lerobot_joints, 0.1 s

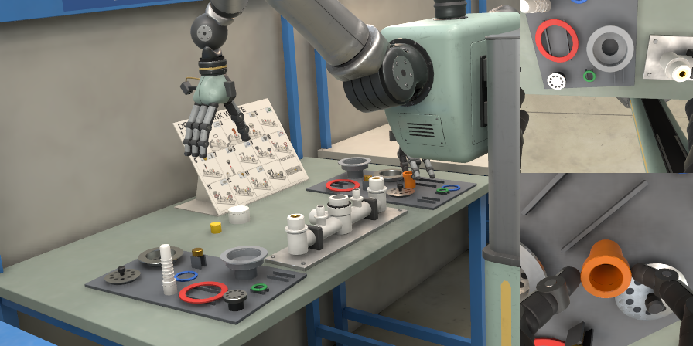R joints 110 72 -129 109 -69 -1 -21, 437 -432 58, 0 0 -100, -83 55 0, 40, tips 0 -30 145, 23 100 131, 0 28 147, -23 102 129. L joints -13 137 23 124 -62 38 -121, 423 328 316, 0 0 -100, 0 -100 0, 126, tips 0 76 145, 23 -74 147, 0 -74 147, -23 -74 147. Torso joints 779. Base. Camera -712 1384 641, 67 -69 -25, -73 -68 -9
{"right_j1.pos": 109.9, "right_j2.pos": 71.6, "right_j3.pos": -128.9, "right_j4.pos": 109.0, "right_j5.pos": -69.0, "right_j6.pos": -0.8, "right_j7.pos": -21.5, "right_grip.pos": 32, "right_thumb_x.pos": 0.0, "right_thumb_y.pos": -30.1, "right_thumb_z.pos": 144.8, "right_index_x.pos": 23.0, "right_index_y.pos": 100.2, "right_index_z.pos": 131.4, "right_middle_x.pos": 0.0, "right_middle_y.pos": 27.9, "right_middle_z.pos": 146.6, "right_ring_x.pos": -23.0, "right_ring_y.pos": 102.3, "right_ring_z.pos": 129.2, "left_j1.pos": -13.5, "left_j2.pos": 137.4, "left_j3.pos": 22.7, "left_j4.pos": 123.6, "left_j5.pos": -62.4, "left_j6.pos": 38.1, "left_j7.pos": -121.1, "left_grip.pos": 100, "left_thumb_x.pos": 0.0, "left_thumb_y.pos": 75.7, "left_thumb_z.pos": 144.9, "left_index_x.pos": 23.0, "left_index_y.pos": -74.1, "left_index_z.pos": 146.5, "left_middle_x.pos": 0.0, "left_middle_y.pos": -74.1, "left_middle_z.pos": 146.5, "left_ring_x.pos": -23.0, "left_ring_y.pos": -74.1, "left_ring_z.pos": 146.5, "t1.pos": 778.9, "forward.pos": 0.0, "left.pos": 0.0, "turn_left.pos": 0.0}

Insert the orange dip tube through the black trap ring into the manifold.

{"right_j1.pos": 109.9, "right_j2.pos": 71.6, "right_j3.pos": -128.9, "right_j4.pos": 109.0, "right_j5.pos": -69.0, "right_j6.pos": -0.8, "right_j7.pos": -21.5, "right_grip.pos": 19, "right_thumb_x.pos": 0.0, "right_thumb_y.pos": -25.5, "right_thumb_z.pos": 143.8, "right_index_x.pos": 23.0, "right_index_y.pos": 100.7, "right_index_z.pos": 130.4, "right_middle_x.pos": 0.0, "right_middle_y.pos": 21.6, "right_middle_z.pos": 145.1, "right_ring_x.pos": -23.0, "right_ring_y.pos": 99.8, "right_ring_z.pos": 131.2, "left_j1.pos": -13.5, "left_j2.pos": 137.4, "left_j3.pos": 22.7, "left_j4.pos": 123.6, "left_j5.pos": -62.4, "left_j6.pos": 38.1, "left_j7.pos": -121.1, "left_grip.pos": 100, "left_thumb_x.pos": 0.0, "left_thumb_y.pos": 75.7, "left_thumb_z.pos": 144.9, "left_index_x.pos": 23.0, "left_index_y.pos": -74.1, "left_index_z.pos": 146.5, "left_middle_x.pos": 0.0, "left_middle_y.pos": -74.1, "left_middle_z.pos": 146.5, "left_ring_x.pos": -23.0, "left_ring_y.pos": -74.1, "left_ring_z.pos": 146.5, "t1.pos": 778.9, "forward.pos": 0.0, "left.pos": 0.0, "turn_left.pos": 0.0}
